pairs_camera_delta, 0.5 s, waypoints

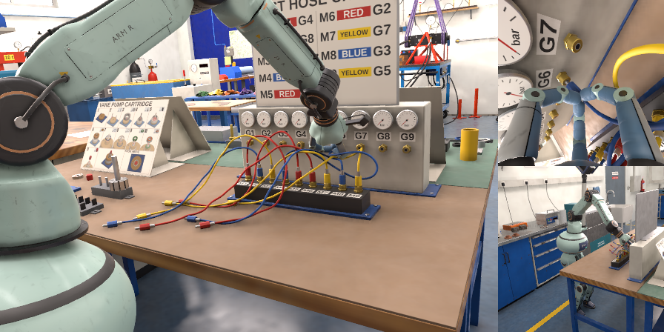R 228 -41 1092, 28 51 81, -49 81 -33, 2, tips 0 -9 130, 9 1 134, -9 2 134. Base. Camera 1179, -9 -96 -25

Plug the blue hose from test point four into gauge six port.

position x=+8 y=-4 z=+12 rotation rx=+0.0 ry=-0.1 rz=+0.0 grip=-2 thumb thumb_x=+0 thumb_y=+3 thumb_z=-1 index index_x=-14 index_y=-4 index_z=-10 middle middle_x=+14 middle_y=-4 middle_z=-9
